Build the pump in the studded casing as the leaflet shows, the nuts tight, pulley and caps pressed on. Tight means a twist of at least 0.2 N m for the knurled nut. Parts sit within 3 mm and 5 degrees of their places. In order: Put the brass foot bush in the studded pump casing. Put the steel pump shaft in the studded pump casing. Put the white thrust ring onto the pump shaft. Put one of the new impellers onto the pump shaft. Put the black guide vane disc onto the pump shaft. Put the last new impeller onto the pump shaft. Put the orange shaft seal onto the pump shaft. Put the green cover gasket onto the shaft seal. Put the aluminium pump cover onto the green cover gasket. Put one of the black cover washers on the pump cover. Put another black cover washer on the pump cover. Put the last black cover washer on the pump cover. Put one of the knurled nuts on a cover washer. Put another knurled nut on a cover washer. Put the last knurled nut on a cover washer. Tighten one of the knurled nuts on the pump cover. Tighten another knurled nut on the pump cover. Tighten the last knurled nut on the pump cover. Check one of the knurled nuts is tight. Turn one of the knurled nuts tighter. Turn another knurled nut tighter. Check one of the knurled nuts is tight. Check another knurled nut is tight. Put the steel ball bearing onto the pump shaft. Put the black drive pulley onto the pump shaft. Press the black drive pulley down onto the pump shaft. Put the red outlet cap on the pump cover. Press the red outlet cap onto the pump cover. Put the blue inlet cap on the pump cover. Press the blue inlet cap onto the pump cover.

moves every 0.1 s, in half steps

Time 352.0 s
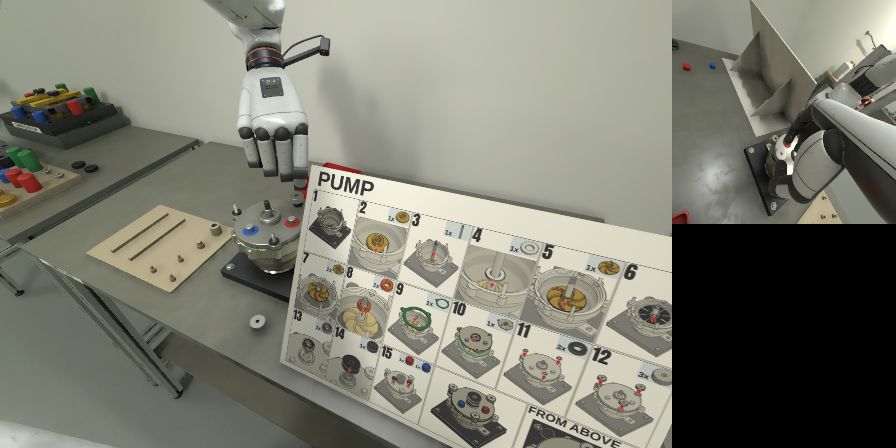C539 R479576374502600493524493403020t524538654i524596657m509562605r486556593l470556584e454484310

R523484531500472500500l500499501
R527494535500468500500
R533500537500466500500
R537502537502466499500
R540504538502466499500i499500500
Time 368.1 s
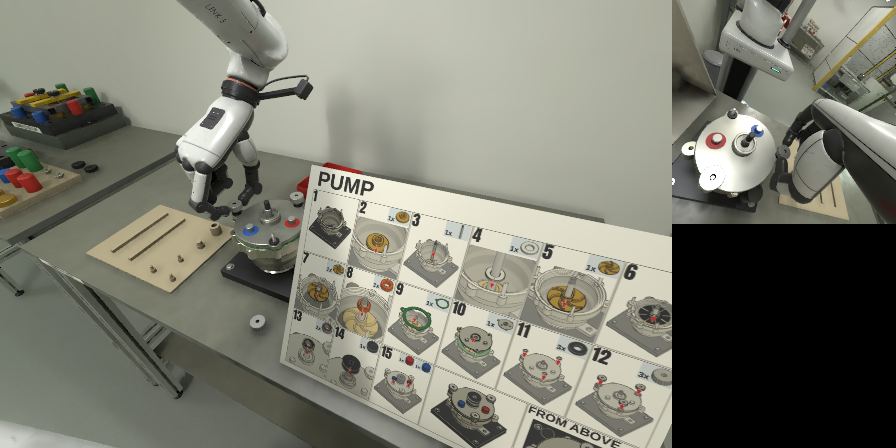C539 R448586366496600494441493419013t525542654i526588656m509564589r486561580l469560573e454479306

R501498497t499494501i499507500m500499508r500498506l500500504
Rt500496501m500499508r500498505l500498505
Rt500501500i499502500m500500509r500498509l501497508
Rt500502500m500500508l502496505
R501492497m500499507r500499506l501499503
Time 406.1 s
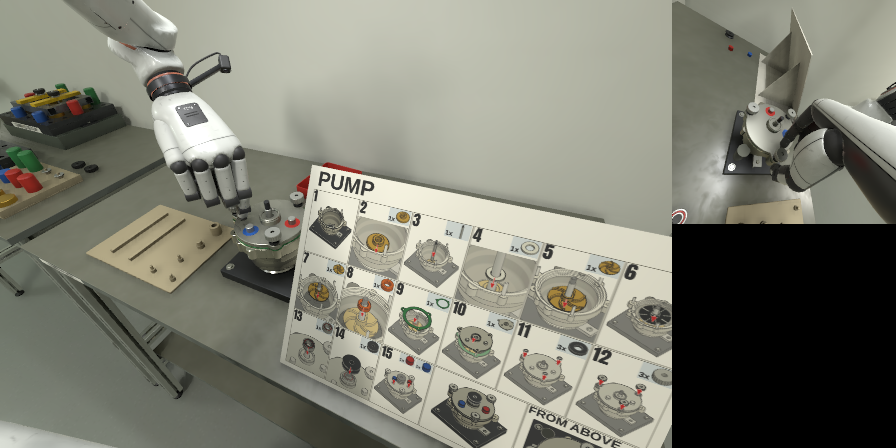C539 R450582365500600499569499427020t521538676i522596678m509562605r486557594l469555585e437470296

R501496497502438499500
R501498497500438500500
R501498497499438498500
R501498497502440499500
R501498497502438499500
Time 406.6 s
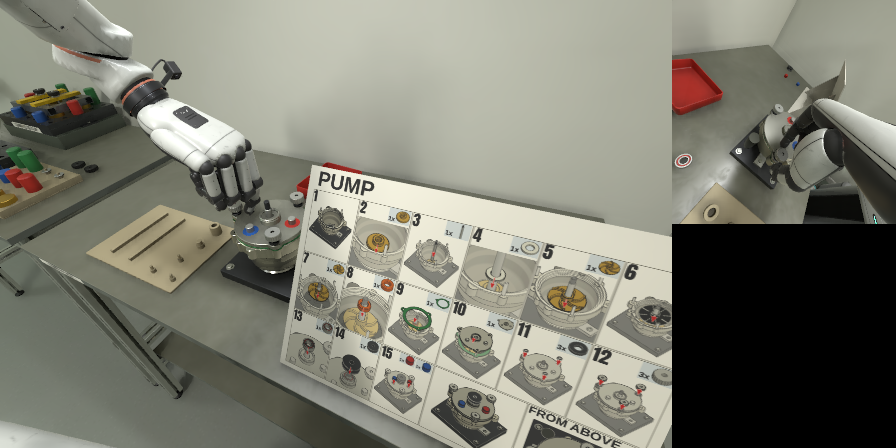C539 R450582365501600499598499478020t521538676i522596678m509562605r486557594l469555585e435462284

R500498496502438499500
R500498496502438499500
R502498495503438501500
R503498496501438502500
R503496496502440499500
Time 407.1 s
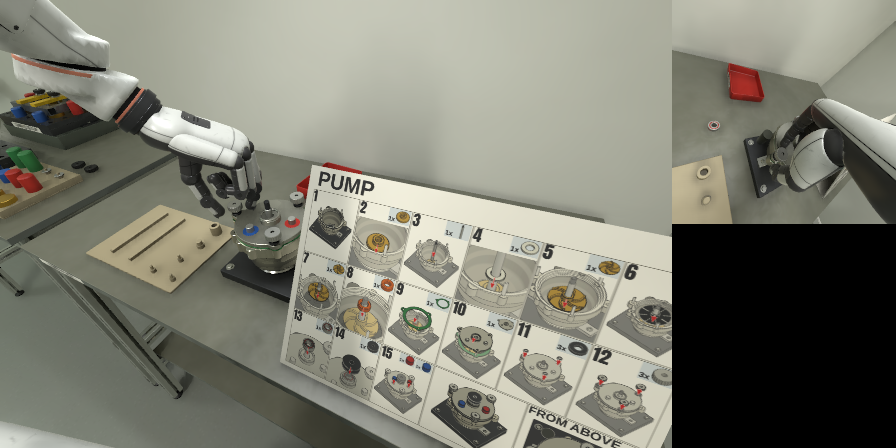C539 R450582365501600500593499537020t521538676i522596678m509562605r486557594l469555585e439455269

R501496497503440501500
R501498497503438501500
R501498497501438502500
R501496497501442502500
R504496498503454501500
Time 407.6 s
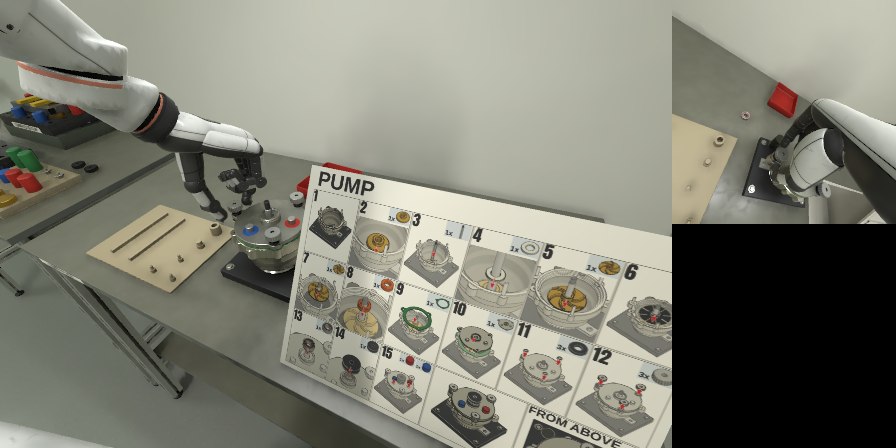C539 R450582365501600500557500583020t521538676i522596678m509562605r486557594l469555585e443452257

R504496498503470501500
R502498499503486501500
R502498499
hold
Rt500503500i499497500
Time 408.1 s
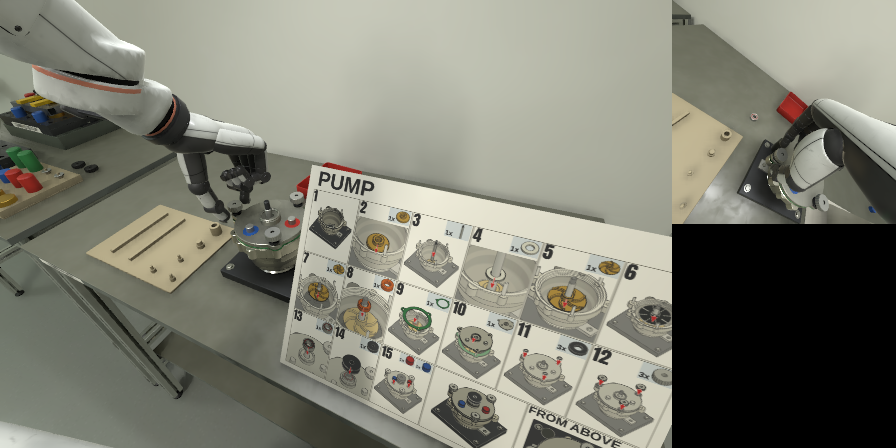C539 R451582366501600501544498590020t521538676i522596678m509562605r486557594l469555585e444451254

Rt500505500i499496500
Ri500496500
Rt500504500i500495500
Rt500504500i500495500
Ri500495500
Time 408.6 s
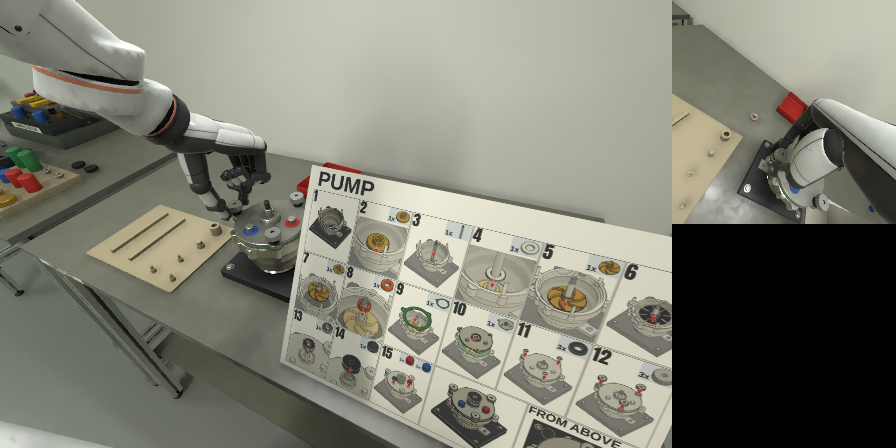C539 R451582366501600501544498590011t521544677i521590678m509562605r486557594l469555585e444451254

Rt500499500i500498500
Rt500506498i501493498m500500499r500500499l501500499
Rt502515495i503484495m500500495r500500496l501501496
Rt502524492i504476491
R499498498500504500500m500500495r500500496l501501496
R499498498500514500500t502523493i504477492m500500496r500500496l501501496
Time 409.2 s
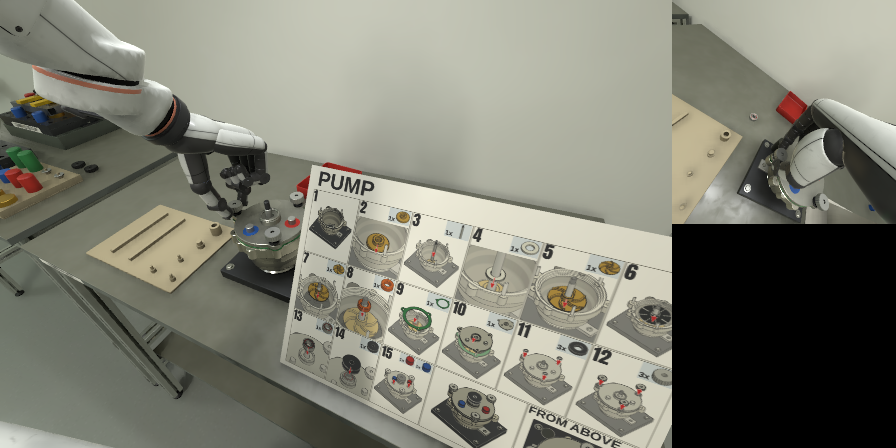C539 R451582366501600501546498589008t521546676i522587678m509562600r486557590l470556581e444451255

R499498498500528500500m500500496r500500496
R500498500500542500500m500500496r500501496l500501497
R500498500500554500500i503477492m500500496r500501496l500501497
R502498499498558501500t505523493m500500496r500501496l500501497
R502498499498558501500t506523493m500500496r499501496l500501497
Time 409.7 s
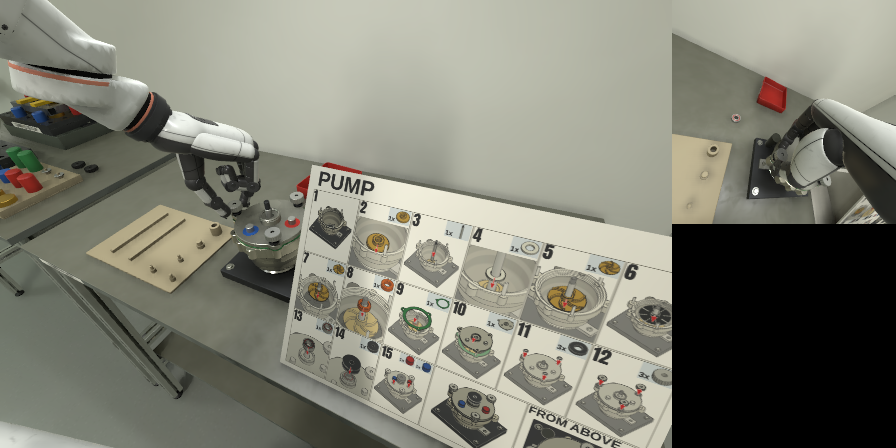C539 R451582365500600501578499563008t519546676i523587678m509563594r486558583l470558576e441453261

R501498497499558498500m500500496l500501497
R501498497499558498500m500501496r499502498
R500498500498558501500
R500498500498558501500
R500498500497558499500r500502499
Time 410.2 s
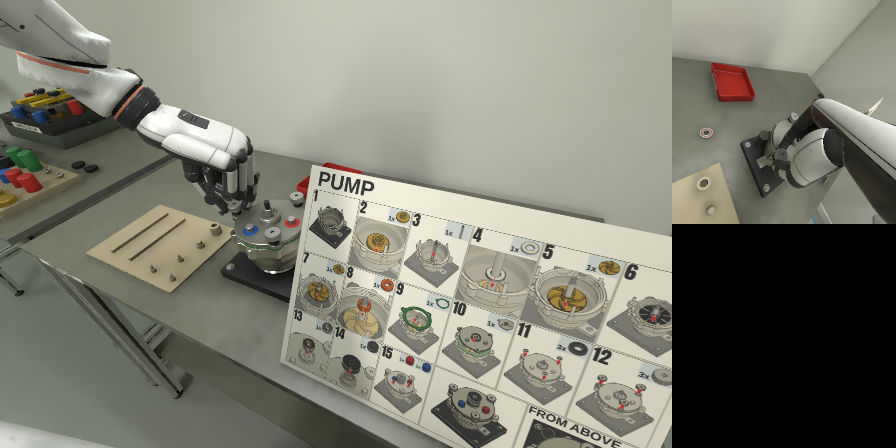C539 R450582365501600501599499512008t521546676i523587678m510564589r485560580l469559573e437457274

R499500498498558501500
R502500499498556501500
R502498499498558501500
R502498499498558501500
R501498497500558500500
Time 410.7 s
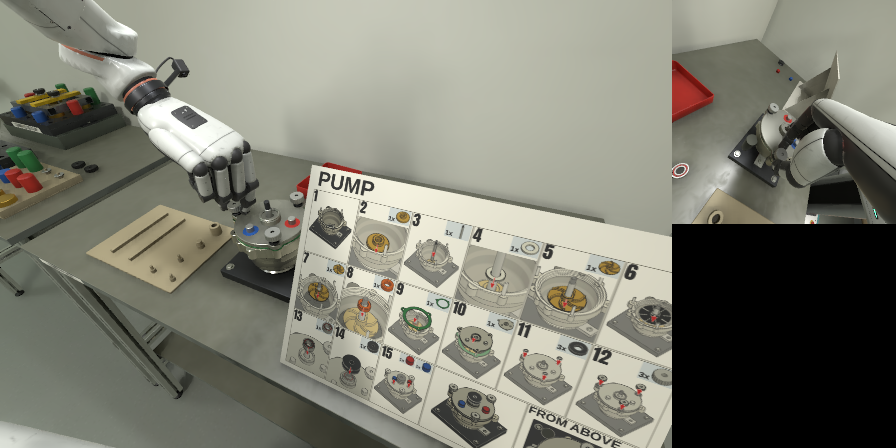C539 R450582365501600500591499458008t521546676i523587678m510564589r486561580l469559573e435464288

R501498497500558500500
R501498497499558503500
R502498499499558503500
R501498497500558500500t505523492
R501498497501556502500
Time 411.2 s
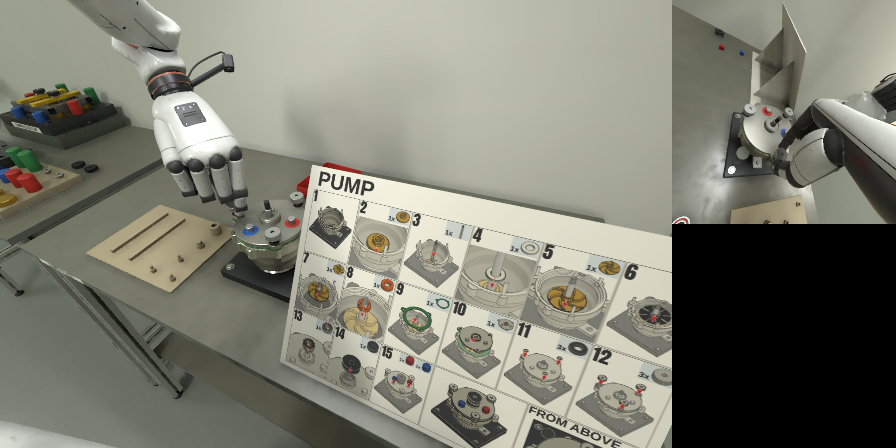C539 R450582365502600499554498416008t521546676i523587678m510564589r486561580l469559573e438472299

R501498497499556503500
R502498499499556503500
R504498498501558502500
R504498498501558502500
R502498499501556502500
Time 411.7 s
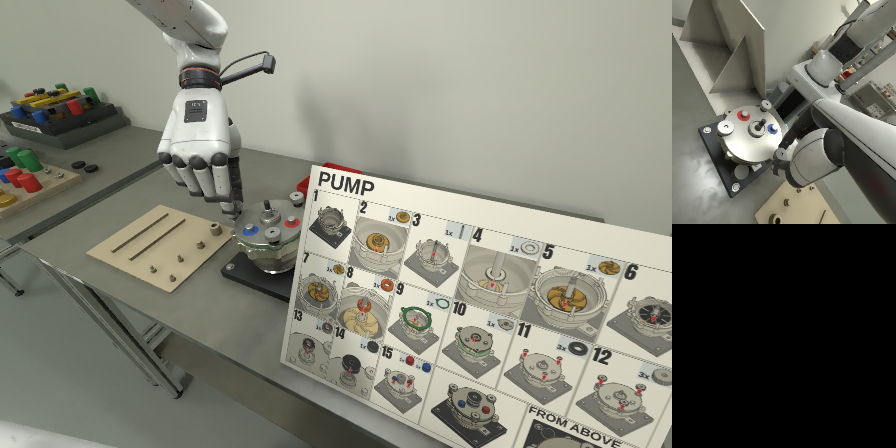C539 R449582366501600498501498400008t523546676i523587678m510564589r486561580l469559573e445477304

R504498498501556502500
R503498496501556502500
R503498496501556502500
R503498496503554501500
R503498496503544501500
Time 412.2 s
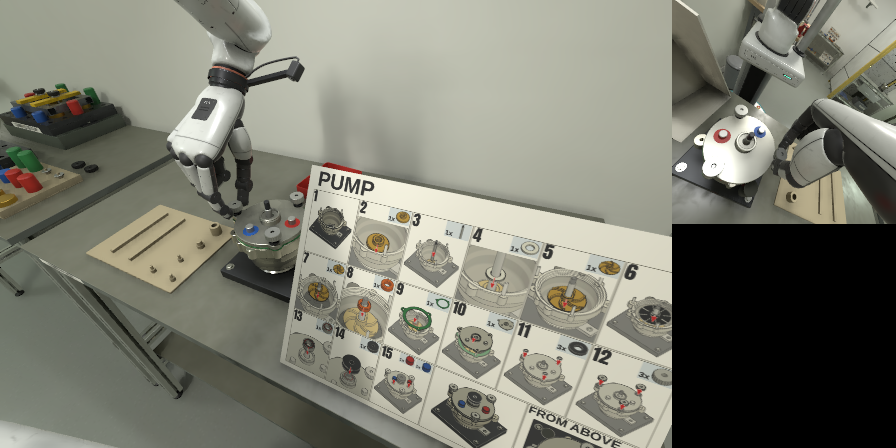C539 R449582366501600498449498414008t522546676i523587678m510564589r486561580l469559573e452476304

R503498496502528504500
R501498497502512504500
R501498497503504501500
hold
hold
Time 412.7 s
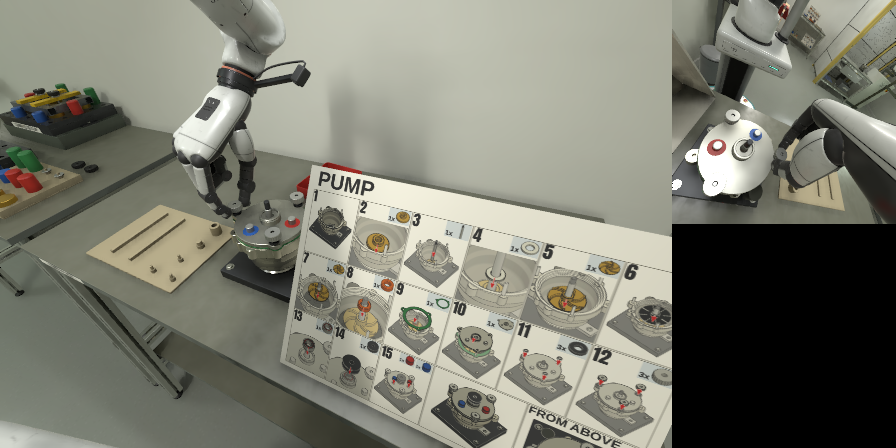C539 R449582366499600499438499422008t522546676i523587678m510564589r486561580l469559572e453475302

Rt503515496i502485496
Rt500504499i500496499
Rt500499500i500501500
Rt500499500i500501500
Rt500498500i500502500
Rt500498500i500502500
Rt500494500i500505500m500500503r500499502l500499502
Ri499505500m500496506r500500505l501496504
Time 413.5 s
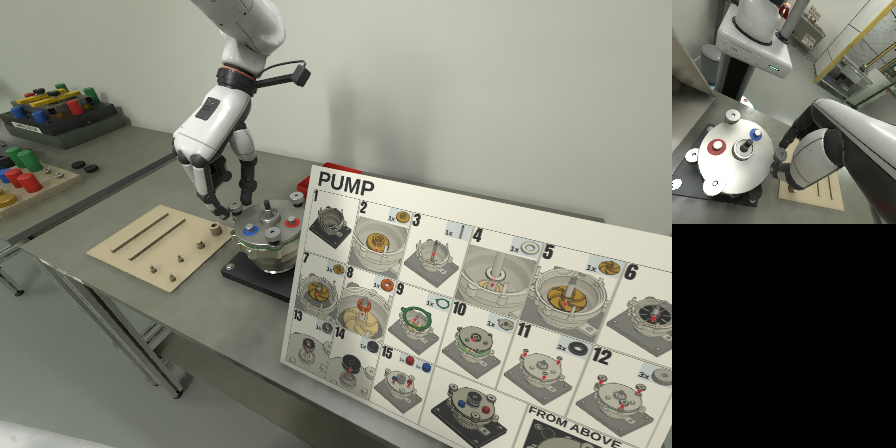C539 R449582366499600499438499422016t522541676i522593678m510564591r486560581l469558573e454475302

Rm499500508r500497508l501497508
Rt499499500m500499505r500499504l501499505
R501498497500496500500m499501510r500496506l501500503
R501498497500484500500r500497505l501500502
R501498497500470500500l501499504
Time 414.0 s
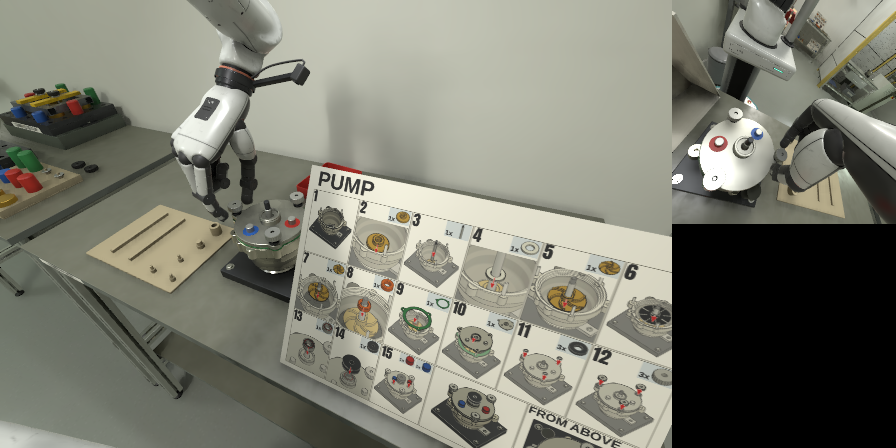C539 R450582366499600499445499417019t521538676i522596678m509562603r486556591l470555581e453475302

R501498497500452500500m500500503r500500503l500500503
R499500498500442500500r500501502l500500503
R499500498499438498500m500500501r500501502
R499500498499438498500
R499498498499438498500
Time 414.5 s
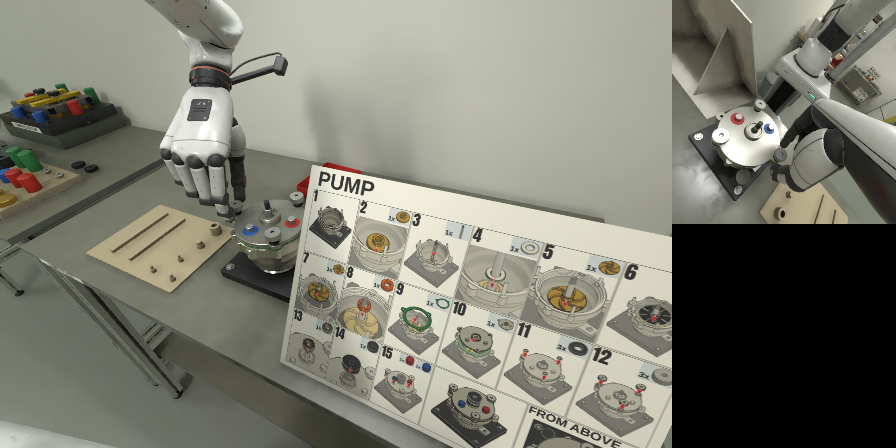C539 R449582366499600499491499400019t521538676i522596678m509561605r486557594l470555584e446476304

R501498497499436498500
R501498497499438498500
R501500497501438497500
R499498498501438497500
R499498498499438498500
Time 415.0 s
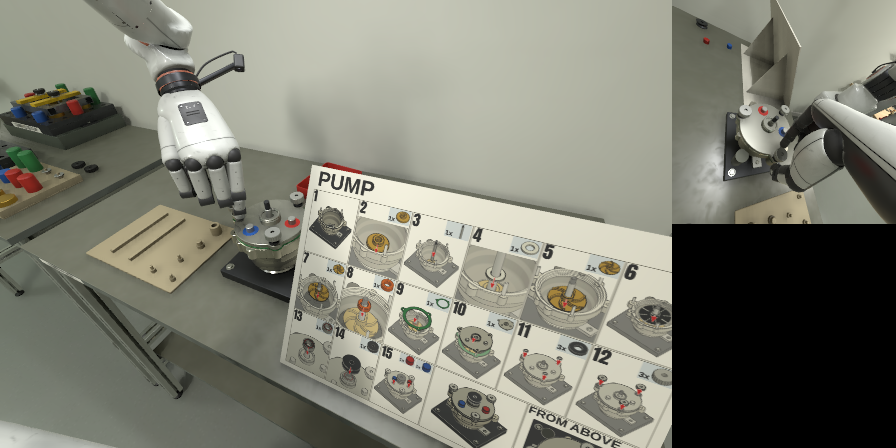C539 R450582365500600499554500416019t521538676i522596678m509561605r486557594l470555584e439472299

R501498497499438498500
R501498497501438497500
R501496497501438497500
R501496497502438499500
R501498497502440499500
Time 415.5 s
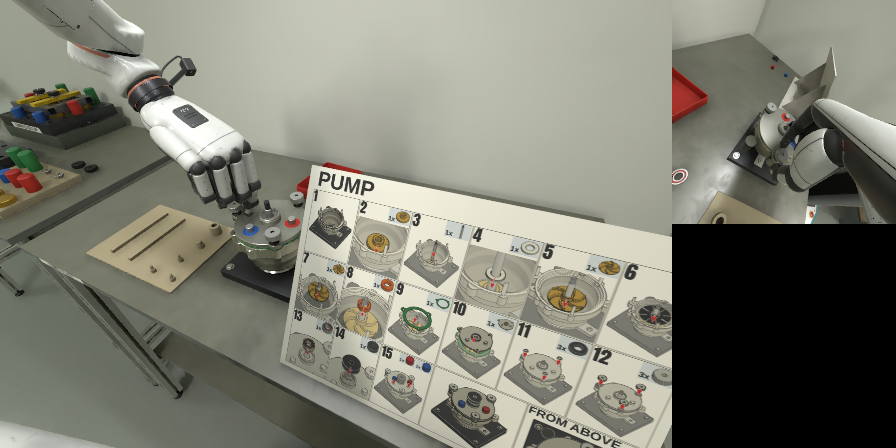C539 R450582365501600499592499462019t521538676i522596678m509561605r486557594l470555584e435465289

R501498497502440499500
R501498497502438499500
R500498496500438500500
R500496496500438500500
R501496497502438499500
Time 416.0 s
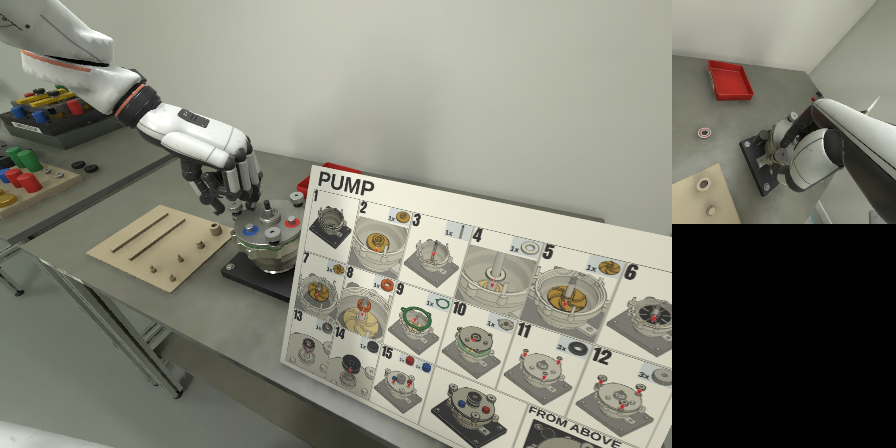C539 R450582365501600499598499521019t521538676i522596678m509561605r486557594l470555584e437457275

R501498497503440501500
R501498497503440501500
R503496496503440501500
R503496496503438501500
R503498496503438501500
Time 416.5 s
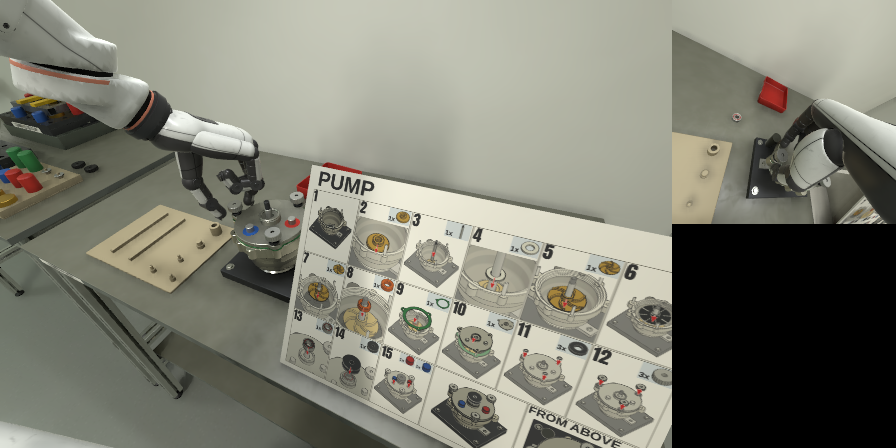C539 R450582366501600500569499572019t521538676i522596678m509561605r486557594l470555584e442452261

R503498496503444501500
R503498496501454502500
R502496499501468502500
R502496499503486501500
R502498499
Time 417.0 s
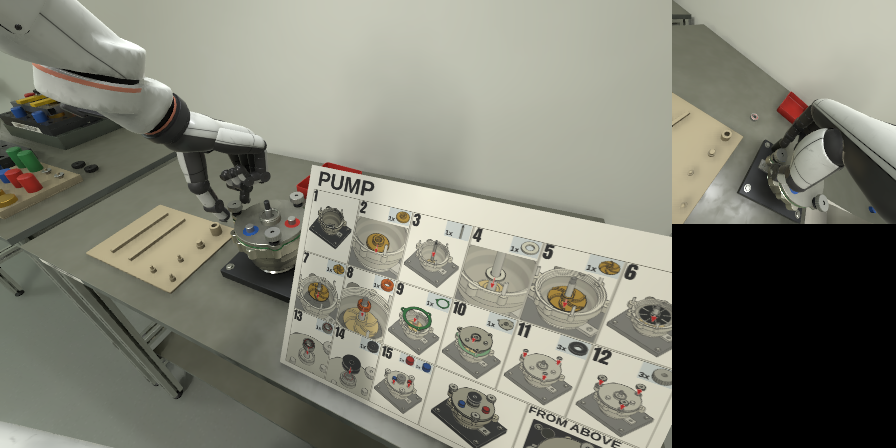C539 R450581366501600501544499590019t521538676i522596678m509561605r486557594l470555584e444451254

hold
Rt500503500i500495500
Rt500504500i500494500
Rt500504500i500494500
Rt500504500i500494499
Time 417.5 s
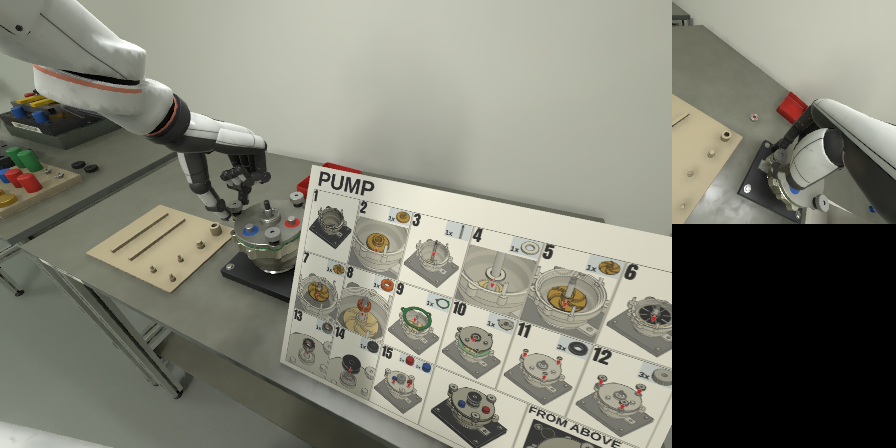C539 R451581366501600501544498590013t521542676i522590678m509561605r486557594l470555584e444451254

Rt500503500i500494500
Rt500503500i500497500
Rt501505499i501494498m500500499r500500499
Rt501514496i502485495m500500496r500500496l500501497
Rt502523492i504477491m500500495l501501496
Rt502523492i504476491r500500496
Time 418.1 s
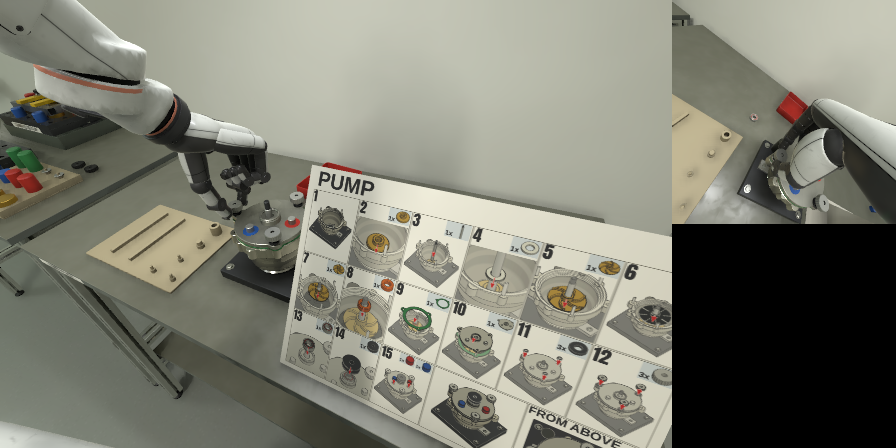C539 R451582366501600501544498590009t522545676i522587678m509562602r486557591l470556582e444451254

R501498497500504500500t502523492i504475491m500500495r500500496l501501496
R501498497500514500500t502522493i504477492m500500496r500500496
R501498497500528500500t501516496i502482495m500500496r500501496l501501497
R501498497500542500500t502519495i503480494m500500496r500501496l500501497
R501498497498554501500t503521493i503477492m500500496r500501496l500501497
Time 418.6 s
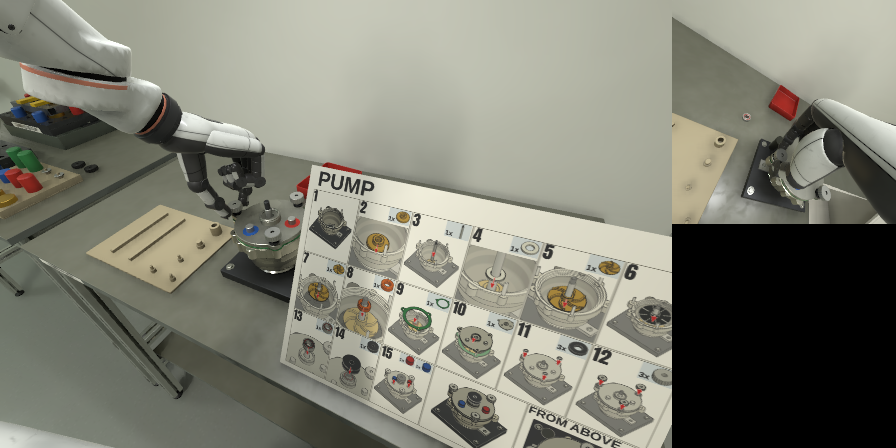C539 R451581366500600502562498578008t521545676i522587678m509562596r486557585l470558577e443452257

R501498497497558499500t503523492i504476491m500500496r500501496l500501497
R501500497499558498500m500500496l500501497
R501500497499558498500m500501496r499501497
R501498497498556501500t505523493r499502498
R499498498498556501500
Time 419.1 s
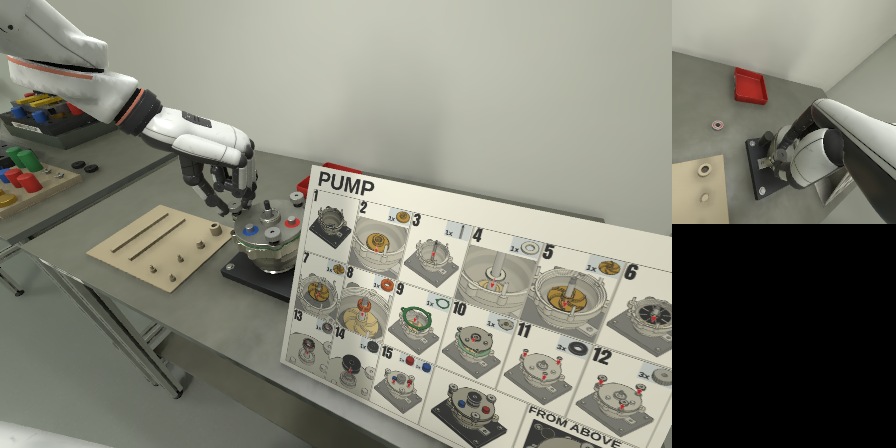C539 R451581365501600501594499533008t520545676i523586678m509563590r486559580l469559573e439455269

R499498498498556501500
R499498498498558501500m500501499r500502499l500500499
R499498498498558501500
R499498498498558501500
R500498500498556501500
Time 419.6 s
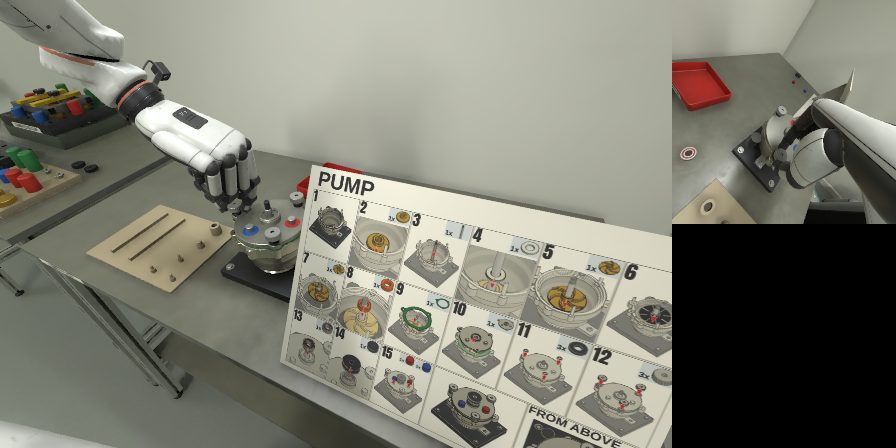C539 R450582365501600501598499478009t521545676i523586678m509564589r486561579l469559572e435461283

R500498500498556501500
R500498500498558501500
R500498500499556503500
R500498500501556502500
R502498499501558502500
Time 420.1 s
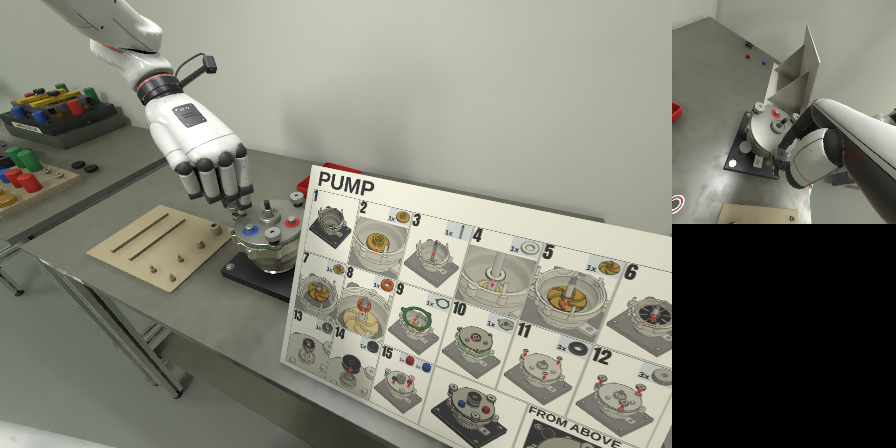C539 R450582365502600499571498430008t521546676i523587678m509564589r486561579l469559572e436469295

R502498499501558502500
R502498499499558503500
R502498499499556503500
R502498499501556502500
R502498499501556502500t505523493
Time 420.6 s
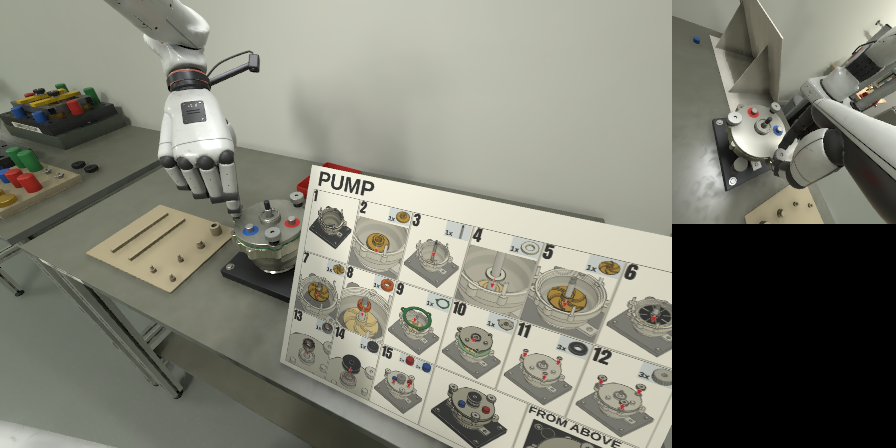C539 R449582365501600498523498403009t521546676i523586678m509564589r486561579l469559572e442475303

R502498499501556502500
R502498499501556502500
R501498497501558502500
R501498497501558502500
R504498498503556501500
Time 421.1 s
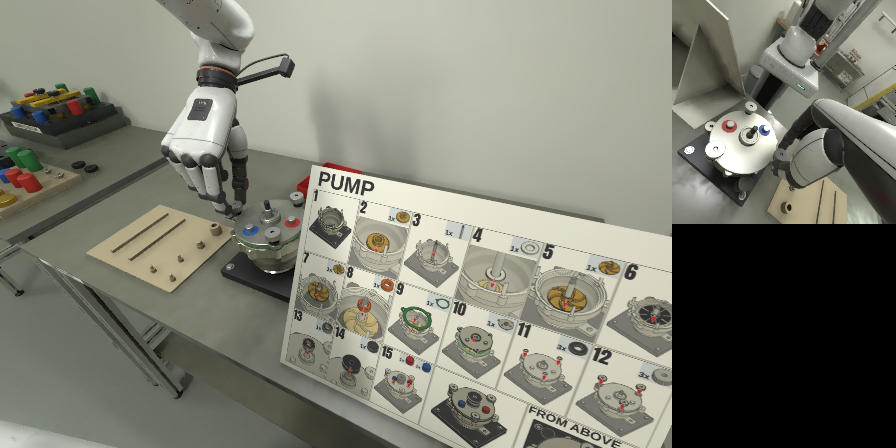C539 R449582366501600498468498405009t522545676i523586678m509564589r486561579l469559572e449477305

R504498498503552501500
R503498496504542503500
R504498498502530504500
R503498496501514502500
hold
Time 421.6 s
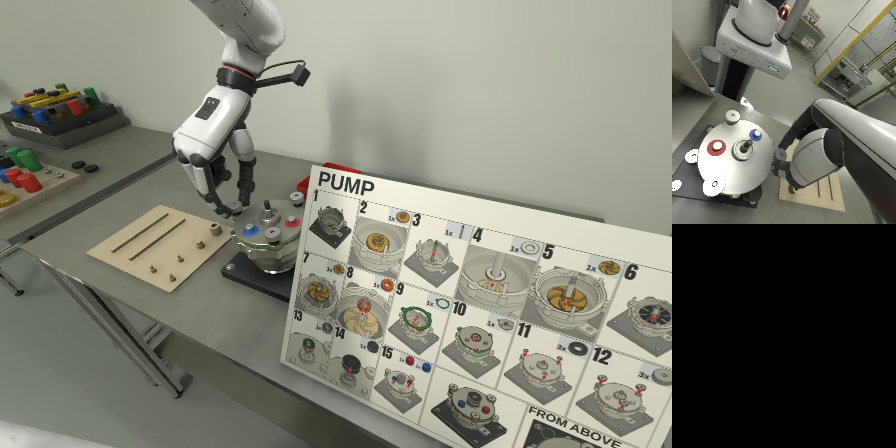C539 R449582366500600498438498422009t521545676i523586678m509564589r486561579l469559572e453475302

hold
Rt503515495i502485495
Rt501504499i501496499
Rt500499500i500501500
R502498499t500499500i500501500
Rt500498500i499502500
Rt501498500i500502500
R501498497t500495500i499506500m500500503r500499502l500499502
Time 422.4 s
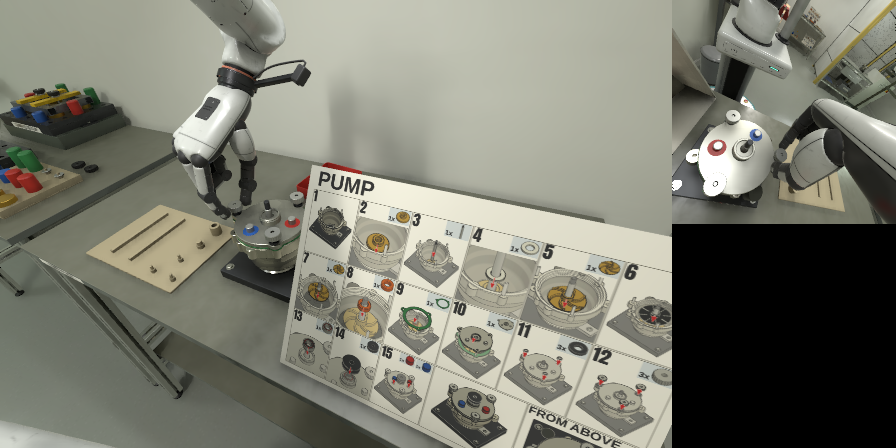C539 R450582366499600499438498422014t521542676i522590678m509564589r486561579l469559572e454475302

Rm500495506r500495505l501497507
Rm500499508r500497509l501498505
Rm500497507r500499505l502497505
R501498497500496500500m499501509r500500503l501499506
R501498497500484500500r500500503
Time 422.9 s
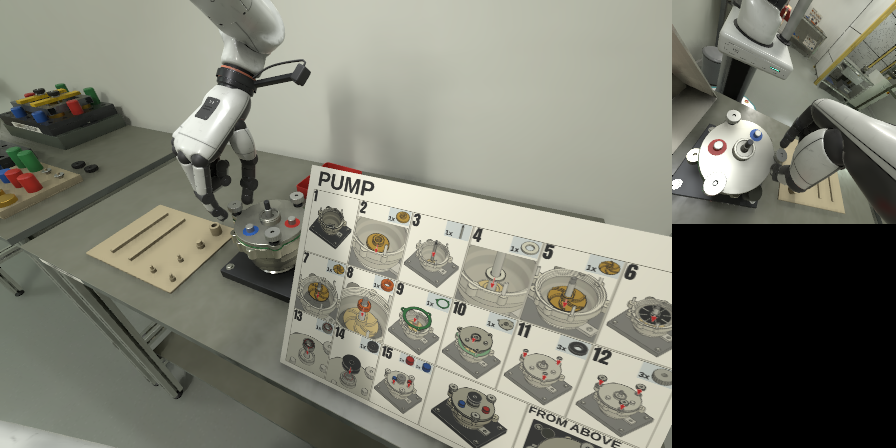C539 R450581366499600499440498420019t521538676i522596678m509560600r486557587l470555581e453475302

R501500497500470500500m500502505
R499500498500454500500m500501503r500500503l500500502
R499498498500442500500m500501503r500500503l500500502
R499498498500438500500r500500503
R499500498499438498500m500500501r500500503
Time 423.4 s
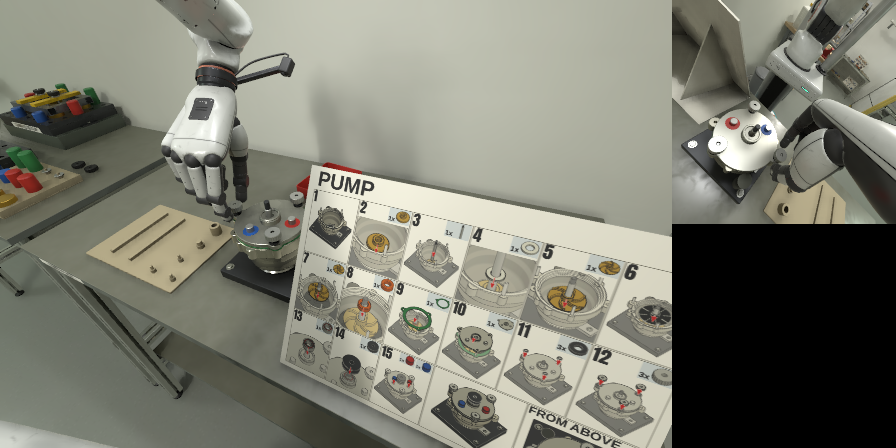C539 R449581366499600499485499401020t521538676i522596678m509562605r486557592l469555585e448476304

R499500498499438498500
R499500498499438498500
R501500497501438497500
R501500497501438497500
R501498497499438498500
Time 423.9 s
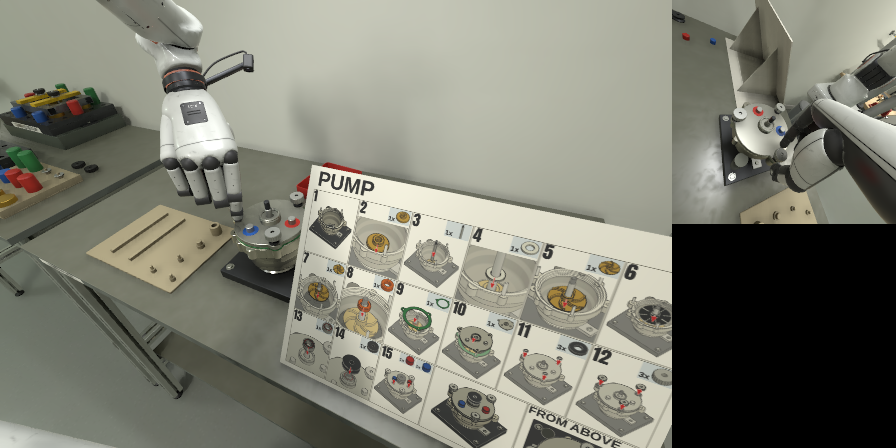C539 R450582365499600499544499410019t521538676i522596678m509562605r486557594l469555585e440473301

R501498497499438498500
R501498497501438497500
R501496497501438497500
R501496497502438499500
R501498497502440499500
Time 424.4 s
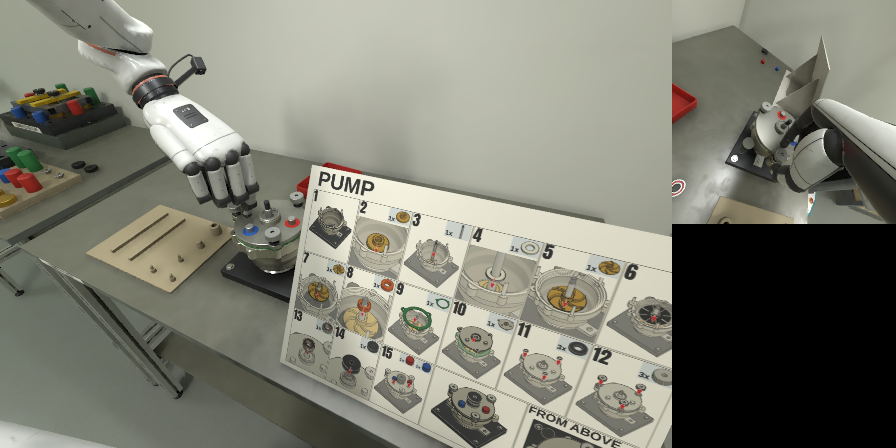C539 R450582365500600500587499451019t521538676i522595678m509562605r486557594l469555585e436466291

R500498496499440498500
R499498498500438500500
R501496497502438499500
R503496496502440499500
R501498497502440499500
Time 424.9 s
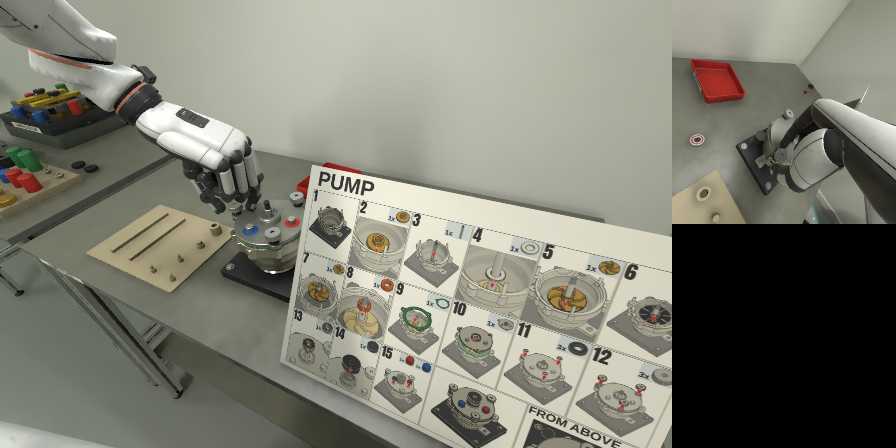C539 R450582365501600499600499508019t521538676i522595678m509562605r486557594l469555585e436458278

R501498497503438501500
R500498496503438501500
R503496496503440501500
R501498497503440501500
R501498497503438501500
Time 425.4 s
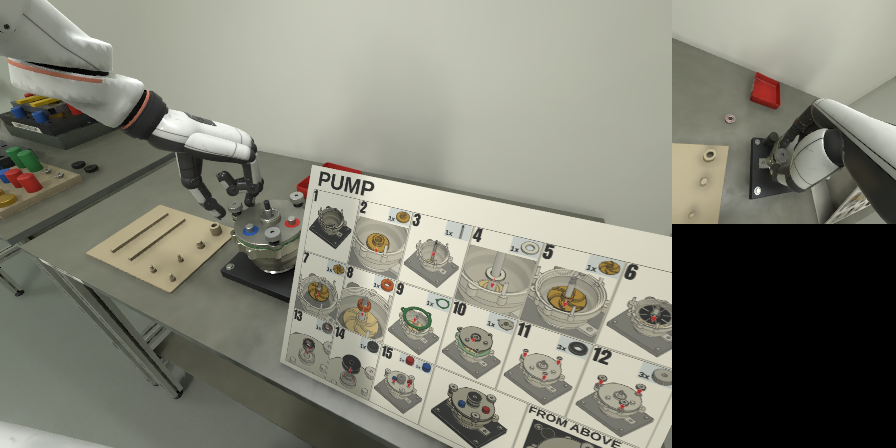C539 R450582365501600500578499563019t521538676i522595678m509562605r486557594l469555585e441453263

R501498497501438502500
R503496496501442502500
R504496498503456501500
R502496499503470501500
hold
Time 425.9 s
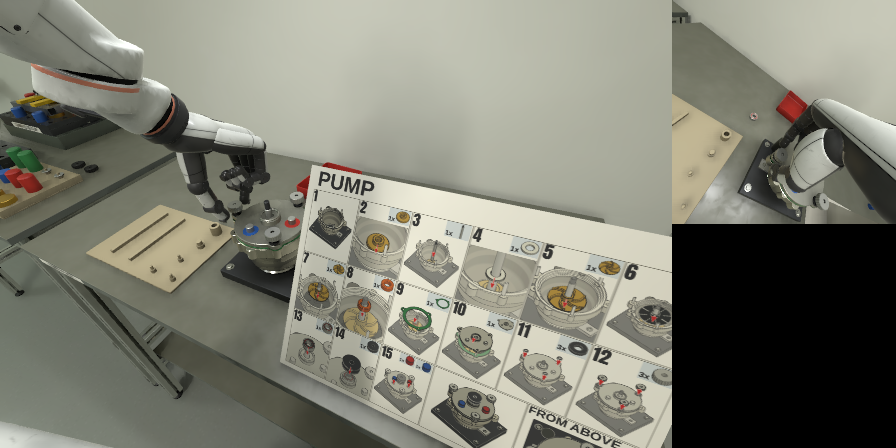C539 R450581366501600501544499590019t521538676i522595678m509562605r486557594l469555585e444451255

hold
hold
Rt501503501i500495500
Rt500504501i500494500
Rt500504500i500494500
Rt500506500i500494500
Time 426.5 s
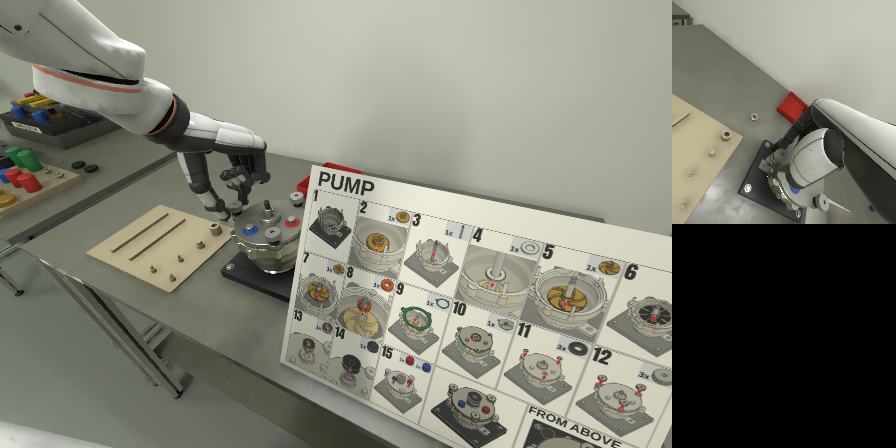C539 R450581366501600501545499589014t521541677i522590679m509562605r486557594l469555585e444451254

Rt500506500i500494500
Ri500499500
R501500497500502500500t500506498i501491497r500500499l501500499
R501500497500514500500t502515495i503482494m500500496r500500496l501501497
R501500497500528500500t502523492i504474491l501501496
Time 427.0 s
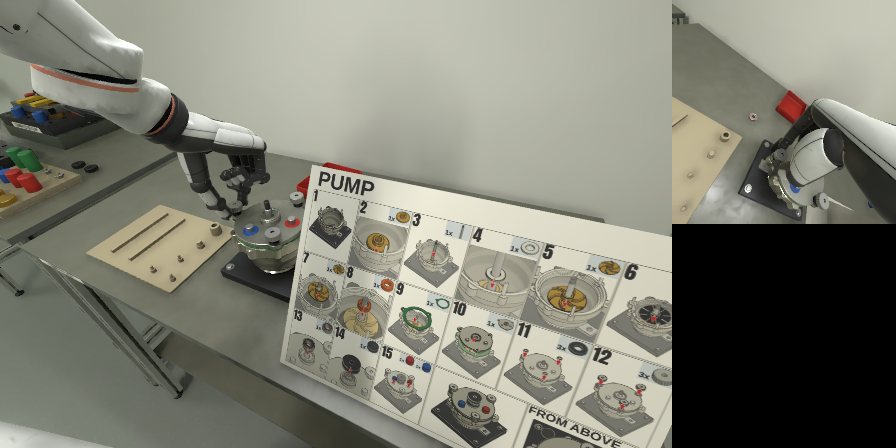C539 R451581366501600501549499587009t521545677i522588678m509562605r486557592l470556584e444451255

R501500497500544500500t502524492i504473491m500500495r500500496
R501500497500554500500m500500495r500500496l501501496
R501500497500558500500t503524492r500500496
R501500497497558499500m500500496r500501496l500501497
R501500497497558499500t505524492m500500496r500501496l500500497
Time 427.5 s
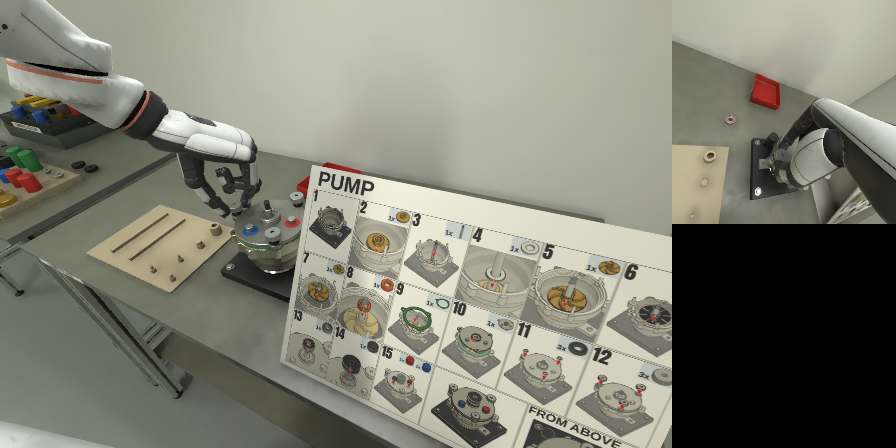C539 R451581365501600501585499553008t520546676i522587678m509562597r486557586l470557578e440453264

R501500497497556499500
R501498497498556501500m500500496r499501496l500501497
R501498497498556501500m500500496l500501497
R499498498498556501500
R499498498498558501500m500501497r500502498l500501498
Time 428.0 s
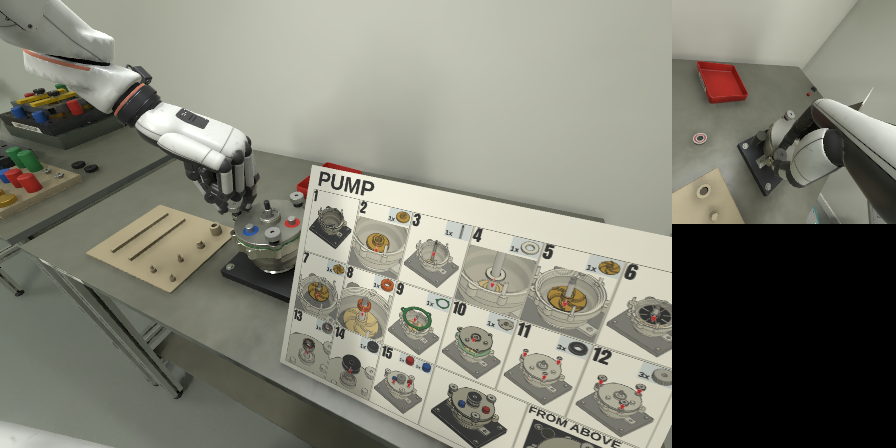C539 R450581365501600501600499501008t521546676i522587678m509563592r486559581l469558574e436458277

R502498499498558501500
R502498499498558501500
R502498499500556500500
R502500499500556500500
R502500499498556501500
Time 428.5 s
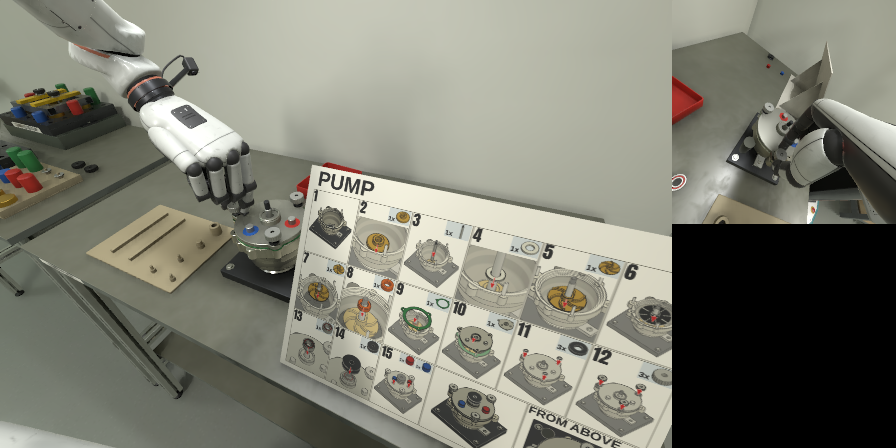C539 R450582365502600500585498447008t521546676i522587678m510564590r486560580l469559572e435466291

R502498499499556503500
R502498499501558502500
R502498499501556502500
R502498499501556502500
R502498499501556502500
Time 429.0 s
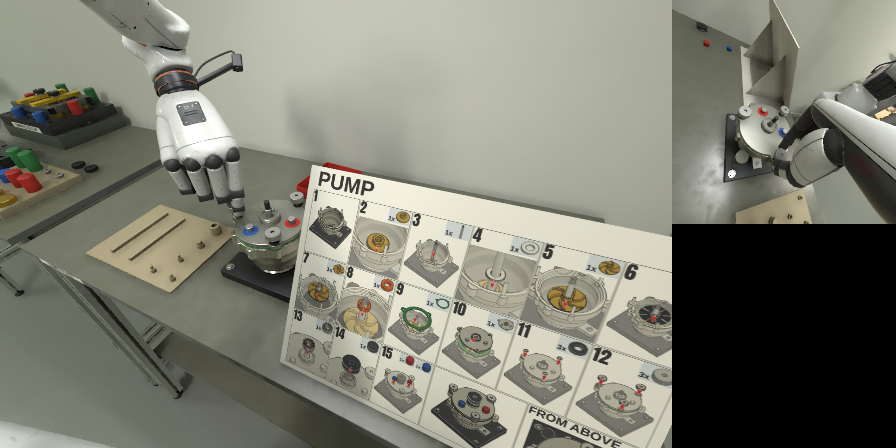C539 R450582365501600499544499410008t521546676i522587679m510564590r486560580l469559572e439473300

R502498499501556502500
R502498499501556502500
R502498499501558502500
R501498497501556502500
R501498497501558502500
